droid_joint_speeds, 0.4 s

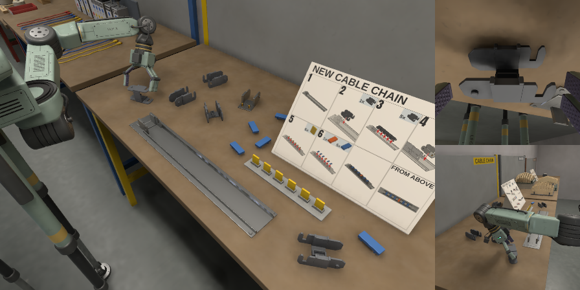R joints -74 106 94 91 -128 -109 135, 596 199 53, -47 -22 -85, 43 -90 0, 120. Torso joints 611. Base. Camera 187 -777 643, 47 57 -67, 75 -66 -4

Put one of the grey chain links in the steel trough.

[-0.01, -0.01, 0.00, 0.03, 0.01, 0.01, -0.01, 0.38, 0.000, 0.000, 0.000, 0.000]
